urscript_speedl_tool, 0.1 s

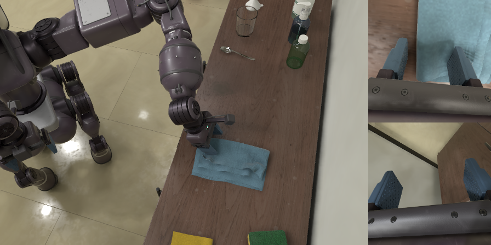R -438 735 359, 0 100 0, 89 0 46, 94. L 48 866 454, 48 87 -10, -30 6 -95, 61. Camera 1691, -4 85 52, 100 5 0

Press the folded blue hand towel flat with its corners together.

speedl(in_tool([-0.001, -0.002, 0.000, 0.00, 0.00, 0.00]), a=5) # right
rq_move(0) # right
speedl(in_tool([0.000, -0.001, 0.000, 0.00, 0.00, 0.00]), a=5) # left
rq_move(89) # left
